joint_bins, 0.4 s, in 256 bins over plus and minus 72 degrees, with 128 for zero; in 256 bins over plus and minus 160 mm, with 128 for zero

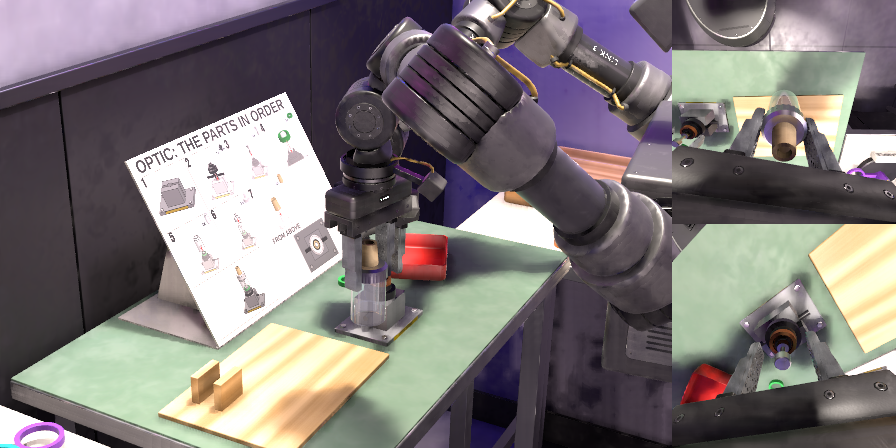R joints 127 -12 -119 88 -53 38 -138, 481 62 92, 0 0 -100, 48 87 0, 52. L joints 146 39 -121 124 -74 39 148, 412 285 197, 0 0 -100, 33 94 0, 46. Torso joints 641. Camera -15 1377 755, 37 -85 -39, -92 -40 0

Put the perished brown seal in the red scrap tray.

127 128 128 128 128 127 128 121 128 128 128 128 128 128 128 84 128
